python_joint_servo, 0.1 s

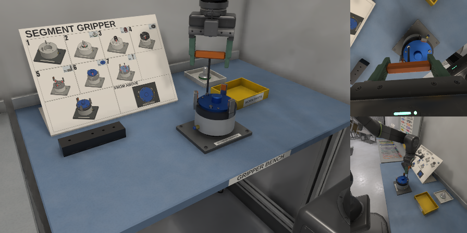R joints -21 24 83 0 73 65, 514 107 202, 0 0 -100, -69 -72 0, 79. Torso joints 438. Base. Camera -38 579 459, 72 -48 -51, -55 -84 1
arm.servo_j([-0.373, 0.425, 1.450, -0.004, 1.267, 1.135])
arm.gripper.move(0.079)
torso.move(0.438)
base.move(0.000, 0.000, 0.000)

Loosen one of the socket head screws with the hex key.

arm.servo_j([-0.367, 0.423, 1.450, 0.005, 1.268, 1.598])
arm.gripper.move(0.070)
